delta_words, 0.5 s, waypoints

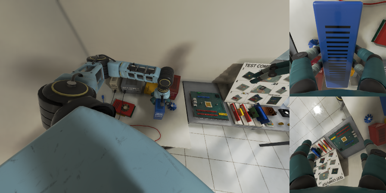R 454 263 201, 0 100 0, -77 0 64, 112, tips 19 -66 131, 19 66 131, -19 66 131, -19 -66 131. L 92 535 296, 0 100 1, -99 0 10, 49, tips 19 32 130, 19 -33 131, -19 -33 131, -19 32 131. Base. Head 40 58. Camera 688, 0 85 53, 100 0 0

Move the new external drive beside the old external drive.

R left 2 up 1 tipaway 0 L left 213 up 18 away 32 tipaway 0 close 15t500474492i500540484m500540484r500461484
